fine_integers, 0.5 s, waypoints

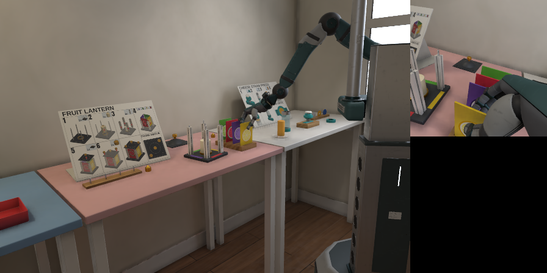R 18 634 114, -44 30 -85, 57 82 0, 20, tips 15 29 124, 21 62 125, 4 65 125. Base. Camera -1464 454 437, 94 25 -24, 24 -97 -4
1770,63437,11432,-7735,-24778,-2214,1953,1541,2933,12370,2099,6233,12487,394,6539,12498,0,0,0

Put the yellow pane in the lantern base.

1822,63383,11208,-7760,-24786,-2226,2114,1550,2892,12405,2085,6520,12506,395,6440,12541,0,0,-1
